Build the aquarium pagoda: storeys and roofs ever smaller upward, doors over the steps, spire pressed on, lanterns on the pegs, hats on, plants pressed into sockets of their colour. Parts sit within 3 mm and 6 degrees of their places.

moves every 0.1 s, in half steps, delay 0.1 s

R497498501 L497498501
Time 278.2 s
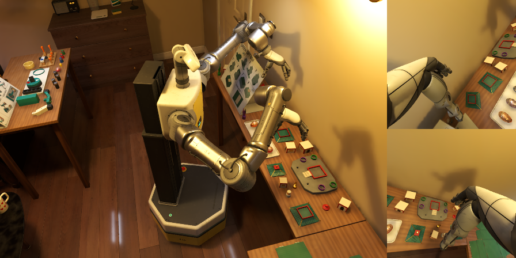C542 R586726486500600500598500480104t509490633i525612635m507613635r489613631e523710420 L593724590500600500402500520104t509510633i525388635m506387635r489387631e561699678

L496498516501498503500t501496501i500504501m500504500r500504500
L493498543501494507500t501493501i500507501m500507500r500507500
L491498570501490513500t501491500i500509500m500510500r500510500
R497498501 L491498589503486519500t502490500i500510500m500510500r500510500
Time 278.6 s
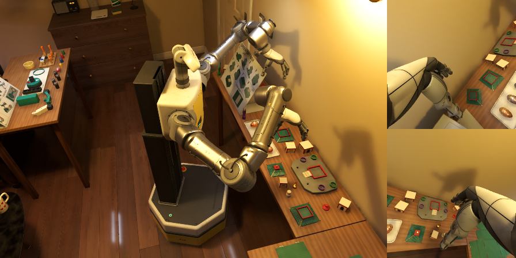C542 R586727486500600500598500480104t509490633i525612635m507613635r489613631e523709420 L592724596496600501402496517095t510504634i525394636m506393635r489393631e558699681

L489496599503484519500t502490500i500510500m500511500r500510500
L489496604502484520500t502490500i500510500m500511500r500510500
L488498603502484520500t502490500i500510500m500511500r500511500
L488498603502484520500t500496500i500501500m500501500r500505500
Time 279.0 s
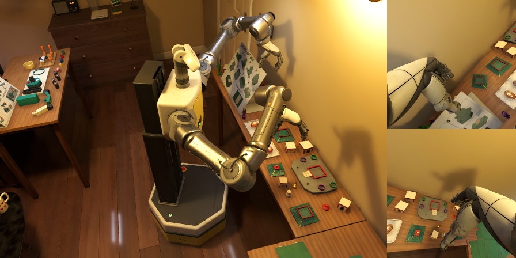C542 R586726486500600500598500480104t509490633i525612635m507613635r489613631e523710420 L590724615483599500402483507071t511493634i525406636m506405635r489404631e542698693

L489496606502484520500t501482498i500508499m500505499r500505500
L489496606502484522500t500499500i500502500m500503500r500502500
L489498606500482522500t500501500i500500499m500501500r500502500
L489500606500482520500i500499500m500501500
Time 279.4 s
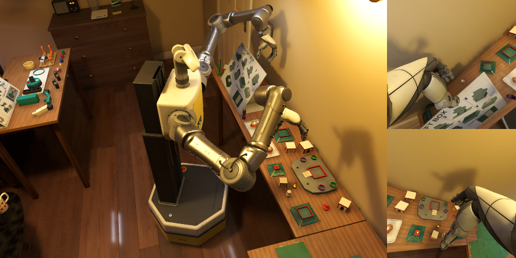C542 R586726486500600500598500480104t509490633i525612635m507613635r489613631e523710420 L586723641466594497406466494053t513482634i525413636m506413635r489412631e525695700

L488498601500484520500t500501500i500501500m500501500
L489498595499486519500
L485506572498490514500
L482518544501494509500
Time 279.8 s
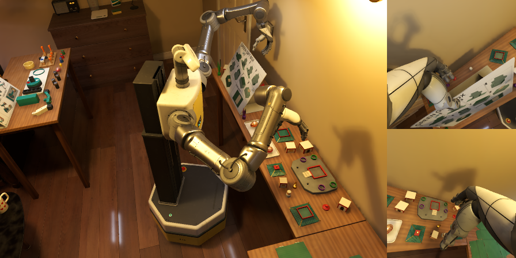C542 R586726486500600500598500480104t509490633i525612635m507613635r489613631e523710420 L584723662454588490413453484056t513485634i525413635m506413635r489412631e512690702

L483518521502496505500
L491508507
hold
hold
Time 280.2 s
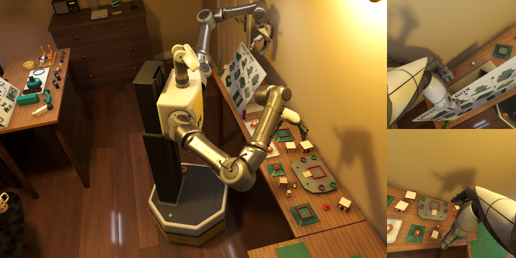C542 R586726486500600500598500480104t509490633i525612635m507613635r489613631e523710420 L581726667451586489416450482056t513485634i525413635m506413635r489412631e507688702

L497498497
hold
hold
hold
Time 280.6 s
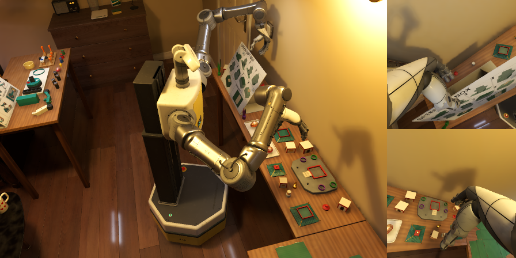C542 R586726486500600500598500480104t509490633i525612635m507613635r489613631e523710420 L581726666451586490415450482056t513485634i525413635m506413635r489412631e507688702

hold
L497496497
L495496496
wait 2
L496500498
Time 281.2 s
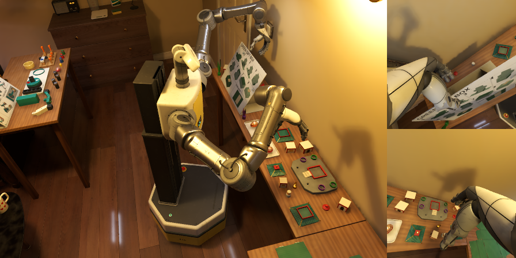C542 R586726486500600500598500480104t509490633i525612635m507613635r489613631e523710420 L581726666451586490415450482056t513485634i525413635m506413635r489412631e507688702

L490512498t501496500i500504500m500504500r500504500
L482524497t501493500i500507500m500507500r500507500
L476534496t502490500i500510500m500510500r500510500
L472542495t502490500i500510500m500510500r500511500e472490499
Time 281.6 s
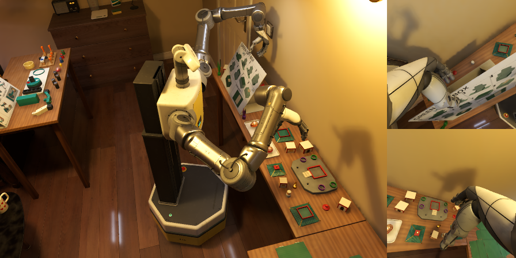C542 R586726486500600500598500480104t509490633i525612635m507613635r489613631e523710420 L579730666451586490416450482045t514480634i525419635m506419635r489418631e505686702

L473544493t500492499i500505499m500502500r500506500e472492499
L474538494499500497500t500502500i500501500m500500501r500501500e475492498
L478530495t500501500i500502500m500502500r500501500
L484522496t499500500i500500501m500501500
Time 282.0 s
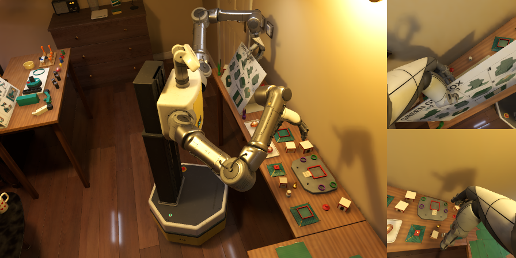C542 R586726486500600500598500480104t509490633i525612635m507613635r489613631e523710420 L574739665451587490415450482033t515474634i525425635m506424636r489425631e498684701

L490512498t501482496i499509498m500505498
Lt500500501i500501500m500502500
Lt499503501i501500500m500500501
Lt499506502i501497501m500499501
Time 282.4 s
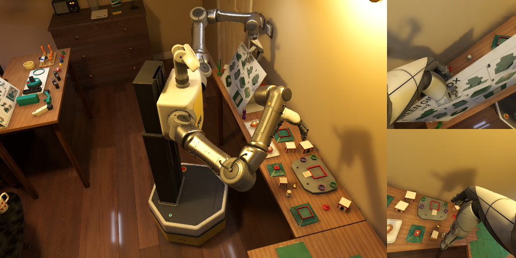C542 R586726486500600500598500480104t509490633i525612635m507613635r489613631e523710420 L572742664451587490415450482023t516468633i524430635m506428635r489427631e496683701

Lt500500501i500501500m500502500r500502500
Lt501495500i500504500m500505500r500505500
Lt501494500i500505500m500506500r500505500
Lt501494500i500504500m500505500r500505500
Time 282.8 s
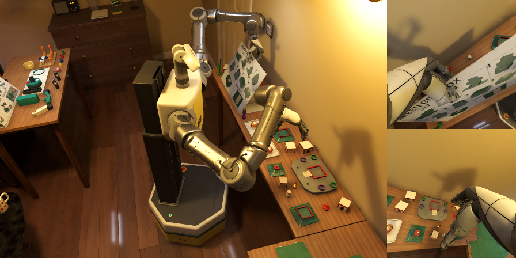C542 R586726486500600500598500480104t509490633i525612635m507613635r489613631e523710420 L572742665451587490415450482022t515469634i525431635m506430636r489430631e496683701

Lt501495500i500505500m500506500r500505500
Lt501495500i500505500m500506500r500505500
Lt501495500i500505500m500506500r500505500
Lt501496500i500505500m500506500r500505500
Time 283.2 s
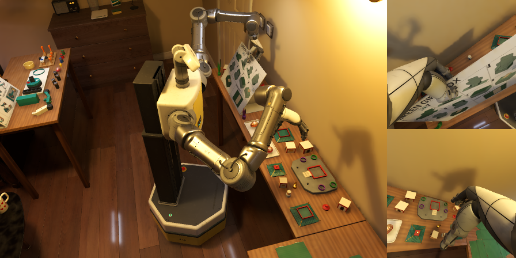C542 R586726486500600500598500480104t509490633i525612635m507613635r489613631e523710420 L572742665451587490415450482008t516462634i525437635m506438636r489436631e496683701

Lt501495500i500505500m500506500r500505500
Lt500497500i500505500r500505500
Lt501493497i499503498m500503498r500506500
L494490498t502478491i497511495m500507496r500505500
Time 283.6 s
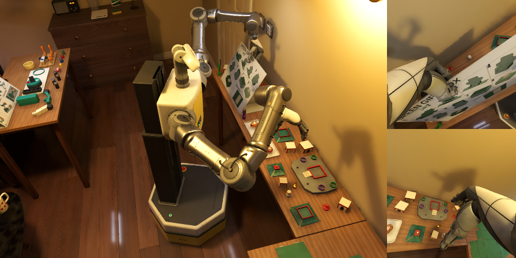C542 R586726486500600500598500480104t509490633i525612635m507613635r489613631e523710420 L572742665451587490415450482000t517459635i525442636m506443636r489442632e496683701

L491482496t505464481i496517491m499511493r500506497
L483472495t505461478i496520490m499512493r500508496
L477466493t505462479i498521490m499513493
L474452494t504463479i499522489r500505498
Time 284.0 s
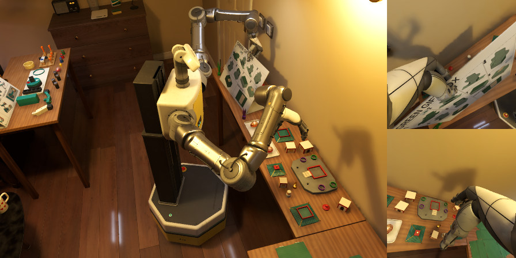C542 R586726486500600500598500480104t509490633i525612635m507613635r489613631e523710420 L570738664452587490415451482000t518456633i523442635m506444635r489446631e494682701

L474440494t504463479i496521489
L476428494t504462479
L477416493t504463479
L481410494t504462479i496520490
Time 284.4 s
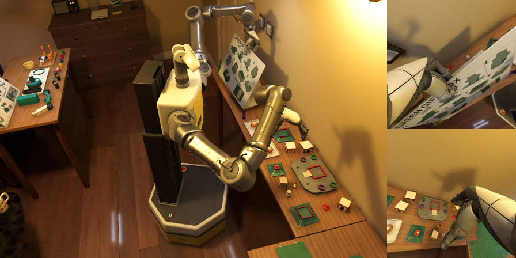C542 R586726486500600500598500480104t509490633i525612635m507613635r489613631e523710420 L565725663452587490415451482000t517457634i525443635m507444635r489446631e490680700

L483410495t504462479
L486418496t504462479
L490430498t504463479i497521489
L492446499t504463479
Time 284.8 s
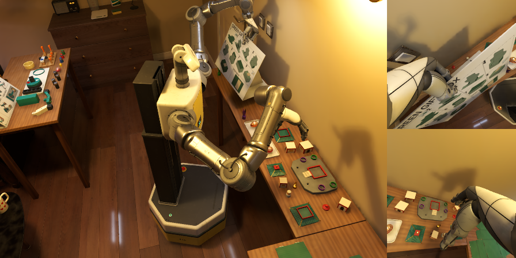C542 R586726486500600500598500480104t509490633i525612635m507613635r489613631e523710420 L562707662452587490415451482000t517456634i523443635m506444635r489447631e492680700

L493462497t504463479
L494478498t504463479
Lt503463479
Lt503463479
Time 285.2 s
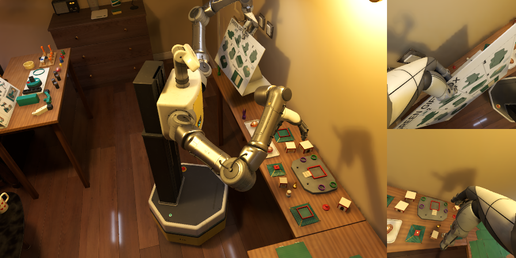C542 R586726486500600500598500480104t509490633i525612635m507613635r489613631e523710420 L562700662452587490415451482000t517456634i524443635m506444635r489446631e496681700

Lt503463479
L496496498499500502500t503463479
Lt503463479
Lt503463480 B500501502
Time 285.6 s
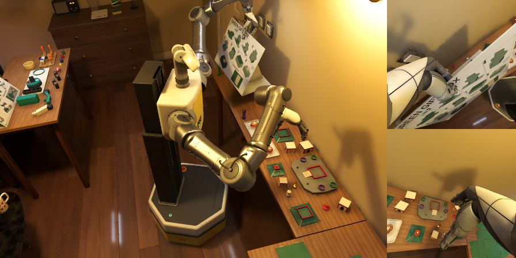C542 R586726486500600500598500480104t509490633i525612635m507613635r489613631e523710420 L562700662451587489415450482000t517456634i524443635m507444635r489446631e496681700

Lt503463480 B498503508
L498498499t503463480 B496506518
Lt503463480i497520490 B494509527
Lt503463480 B492512536
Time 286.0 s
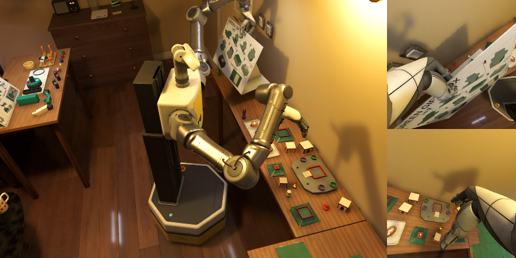C542 R588727492500600500599500484104t509490633i525612635m507613635r489613631e526710423 L557700667452587488416450479000t517456634i524443635m507444635r489446631e492681703

Lt502463480r500504498 B489515544
Lt502463480 B488517552
Lt502463479 B486519560
Lt502463479 B484521566
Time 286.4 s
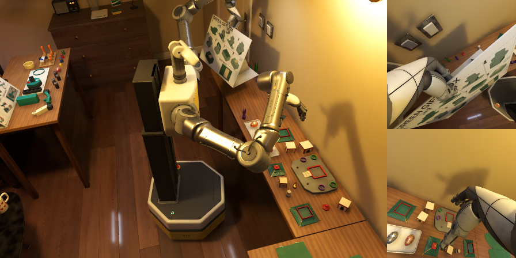C542 R593726518500600500600500498104t509490633i525612635m507613635r489613631e540710440 L538700688454587481420450468000t517456634i524443635m507444635r489446631e471681712

Lt502463479 B483523571
L494498500t502463479 B482524575
Lt502463479 B481525579
Lt502463479 B481526581
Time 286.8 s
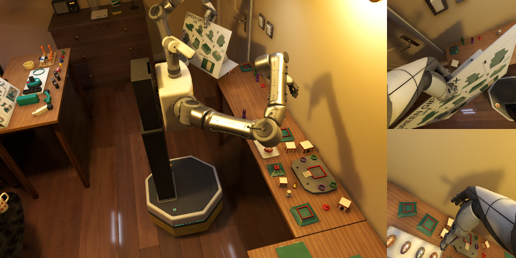C542 R593727560500600500598501519104t509490633i525612635m507613635r489613631e558710470 L503701713459587471429450451000t517456634i524443635m507444635r489446631e433681722

Lt502463479 B480527582
Lt502463479 B480526581
Lt501463479 B481526580
Lt501463479 B481525578
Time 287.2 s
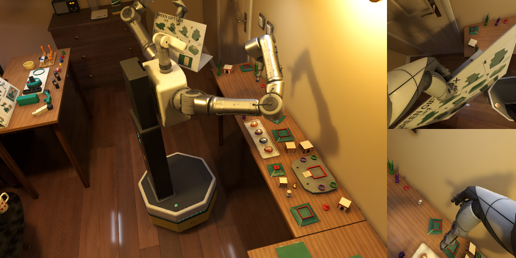C542 R582726605500600500590500543104t509490633i525612635m507613635r489613631e571710509 L457701731467587462443450435000t517456634i524443635m507444635r489446631e388681723

Lt501463479 B482524574
Lt501463479 B483522570
Lt501463479 B485521565
Lt501463479 B487519558
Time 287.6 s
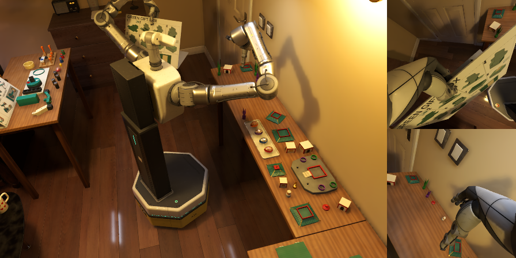C542 R564726642500600499579500561104t509490633i525612635m507613635r489613631e574710547 L414701738477587456458450424000t517456634i524443635m507444635r489446631e347681714

Lt501463479 B488516551
Lt501463479 B490514543
Lt501463479 B492511534
Lt501463479 B495508525
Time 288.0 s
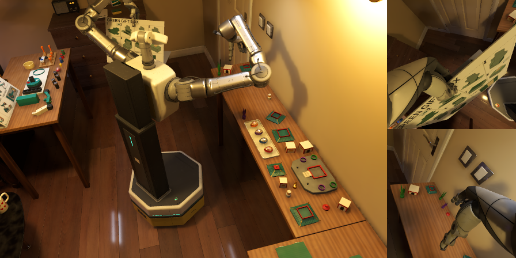C542 R548726663500600500569500572104t509490633i525612635m507613635r489613631e571710573 L386701737483587453470450419000t517456634i524443635m507444635r489446631e321681703

Lt500463479 B497505515
Lt500463480 B499503506
Lt500463480
Lt500463480
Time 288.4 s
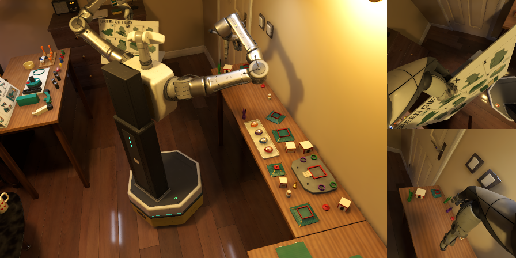C542 R543726669500600500566500575104t509490633i525612635m507613635r489613631e569710582 L378701736485587452473450418000t517456634i524443635m507444635r489446631e313682699

Lt500463480
Lt500463480
Lt500463480
Lt500463480
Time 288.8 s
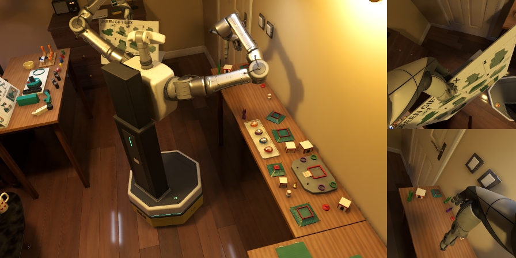C542 R543726669500600500566500575104t509490633i525612635m507613635r489613631e569710582 L378701736485587452473450418000t517456634i524443635m507444635r489446631e313681699

Lt500463480
Lt500463480i497519491
Lt499463480
Lt499463480i497520490
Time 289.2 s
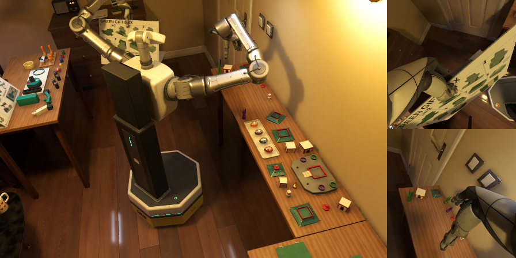C542 R543726669500600500566500575104t509490633i525612635m507613635r489613631e569710582 L378701736485587452473450418000t517456634i523442635m507444635r489446631e313681699

R499506497e499510502 L499504497t499464480i498521489e503510508
R500520496e499524502 L500518496t499464480e503524508
R502536496e500538500 L502534496t499463480i497520490e502538505
R501546498e500546500 L501546498t499464480e501544503
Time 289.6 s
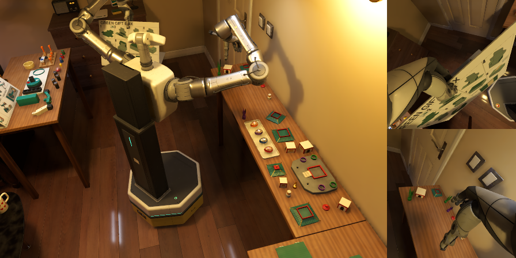C542 R543730669500600500566500575104t509490633i525612635m507613635r489613631e569712582 L378704736485587452473450418000t517456634i523443635m506444635r489447631e313683699

R501552498e500550500 L499550497t499464480e500546500
R499548497e500548500 L500546496t499463480i497519491e501546503
R500546496e500546500 L500542496t499463480e501548507
R500542496e500544500 L499540497t498464480i497520490e501546507
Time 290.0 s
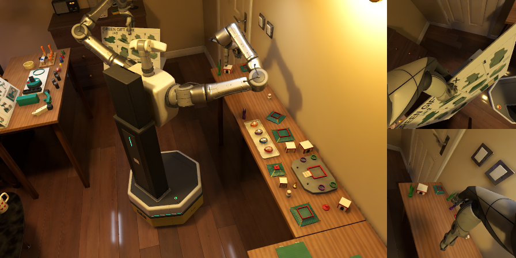C542 R543741669500600500566500575104t509490633i525612635m507613635r489613631e569722581 L378715736485587452473450418000t517456634i522442635m506444635r489447631e312692698

R502540496e499544502 L499538497t498464480i499523488e501544507
R501538498e499542502 L500536496t498464480i498522489e503542508
R499538497e499540502 L502534496t498463480i496519491e503542508
R499534497e499538502 L501532498t498463480e504544510
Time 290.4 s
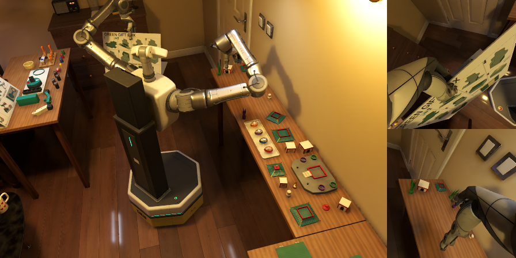C542 R543750669500600500566500575104t509490633i525612635m507613635r489613631e569731581 L378724736485587452473450418000t517457634i525443635m506444635r488447631e312702698

R500522496e498532504 L499522497t498463480i495516492e506544516
Lt498463479i493512494e505526513
Lt498463479i495516492
R501498498 Lt497464480i499524488
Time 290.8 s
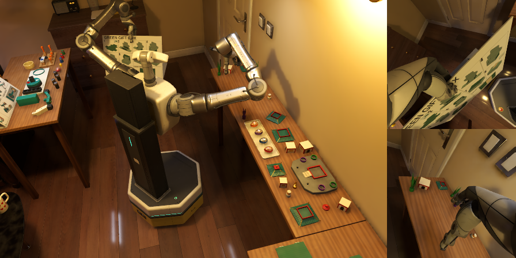C542 R543754669500600500566500575104t509490633i525612635m507613635r489613631e569737582 L378728736485587452473450418000t518455633i522440635m506444635r489448630e313709699

Lt497466481
Lt497466481r501500500
L501502498t497465481i497522489r500501499
L501518498t497464481i497520490r500503498
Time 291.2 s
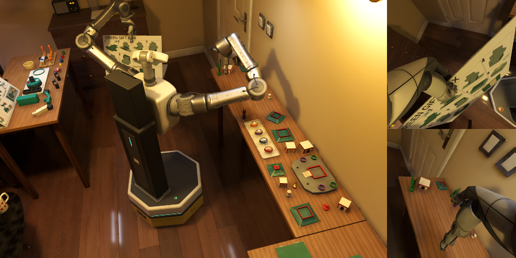C542 R543754669500600500566500575104t509490633i525612635m507613635r489613631e569737582 L378728736485587452473450418000t518456633i524442635m506444635r489446631e313709699

L501538498t497464481i497519491
L503558499t497464480i496518491
L504570502t497464480i497520490r500503499
L506582502500502500500t496465480i498523488r500501500
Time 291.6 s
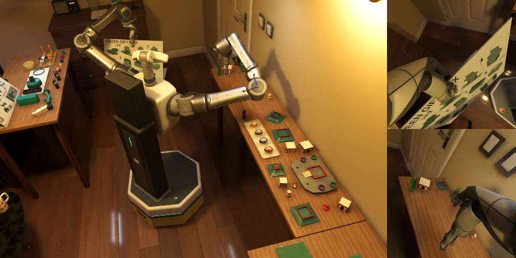C542 R543754669500600500566500575104t509490633i525612635m507613635r489613631e569737582 L379738737484586452473450418000t518456633i523441635m506445635r489448630e311708695

L506588502t496464480i496520490
L506590502t496464480i496517492r500503499
L503590503t496464480i495515493r500505498
L503590503t496463480i494512495
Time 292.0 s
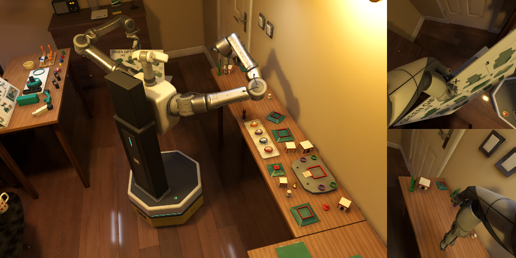C542 R543754669500600500566500575104t509490633i525612635m507613635r489613631e569737582 L380758738484586452472449419000t517457633i528444634m507444635r488445631e310707692

L506592502503502499500t496464480i495515493
L506592502t496465481i497521489
L506590502t496465481i496523488r500501500
L506590502t496465481i496521490
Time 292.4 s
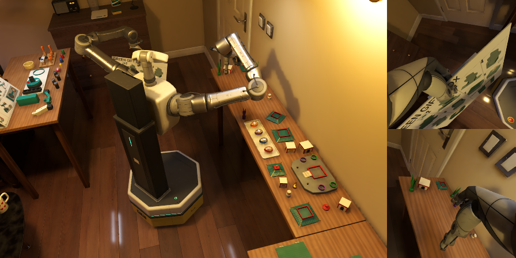C542 R543754669500600500566500575104t509490633i525612635m507613635r489613631e569737582 L381779739483586452471450419000t518456633i525442635m506445635r488448630e310708694

L505590504t496464481i496519491r501503499
L503592503500502500500t496464481i495517492r501506497
L503592503t496464481i496518492
L506590502t495465481i498523488r500503498
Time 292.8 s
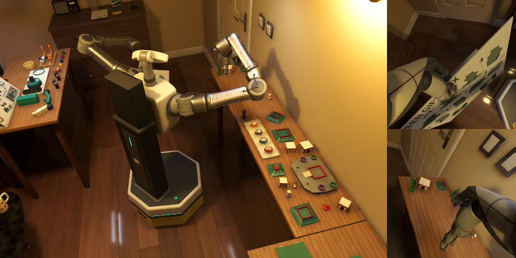C542 R543754669500600500566500575104t509490633i525612635m507613635r489613631e569737582 L382799740483586452470449419000t518456633i521441635m506445635r489449630e312711700

L506590502t495465481i499525487r499500500
L506590502t495465481i498524488r500499501
L505590504503502499500t495465481i496520491r500502499
L503590503t495465481i497518491r501506497
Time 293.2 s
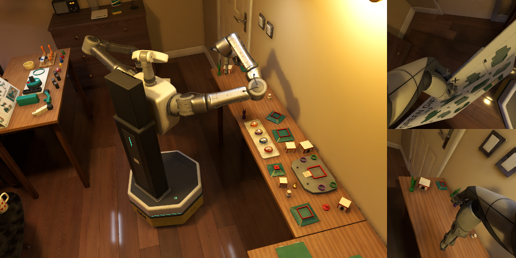C542 R543754669500600500566500575104t509490633i525612635m507613635r489613631e569737582 L383820741483586452470449419000t517456633i525443635m507444635r489445632e316718710

L502590501t495465481i496517492r500507497
L500592500t495464481i497519491r500505498
L501592498t495465481i499524487r500502499
L503590499t494465481i496522489
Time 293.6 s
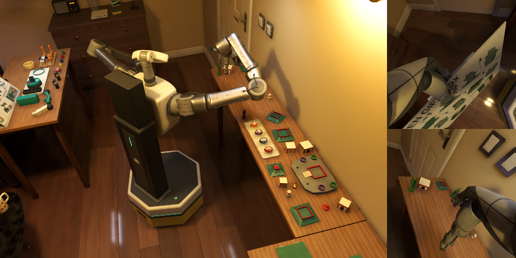C542 R543754669500600500566500575104t509490633i525612635m507613635r489613631e569737582 L383841741483586453469450419000t517456633i524442635m506445635r489449630e319729719

L503590499t494464481i496519491e526558537
L500590500t494464481i496517492
L500588500t495463480i494512494r500506497
L499590497t495463480i494510495
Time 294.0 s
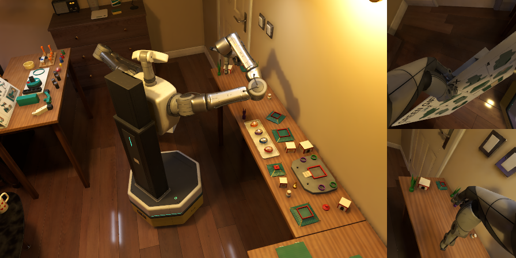C542 R543754669500600500566500575104t509490633i525612635m507613635r489613631e569737582 L383861741483586453469449419000t517457634i528444635m507444635r489446631e324742726

L498590499t495464480i495516492r500505498
L500590500t494465481i495521490r500502499
L501590498t494465481i494521490
L501590498t494465481i495519491
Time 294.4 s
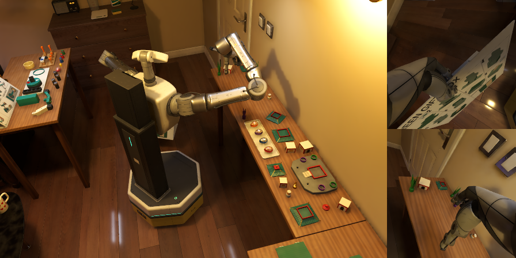C542 R543754669500600500566500575104t509490633i525612635m507613635r489613631e569737582 L383882741483586452469449419000t517456633i526442635m506445635r488448630e329756731

L500590500t494465481r501504498
L500590500t494465481
L500590500t494465481i499524487r500503499
L500590500t494465481i500526486r500499501
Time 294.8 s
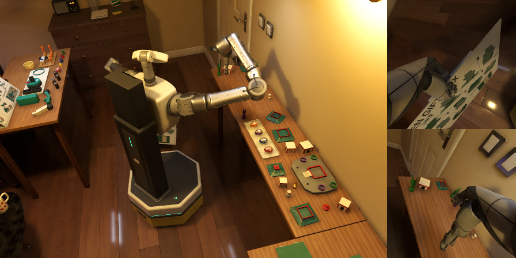C542 R543754669500600500566500575104t509490633i525612635m507613635r489613631e569737582 L383902741483586452469449419000t518456633i520441635m506445635r489450629e335773732

L500584500t494465481i499525487
L500574500t494465481i497521490r500502499
L499560502t494465481i497519491r500505497
L499546502t494465481i497518492m499512493r500506497
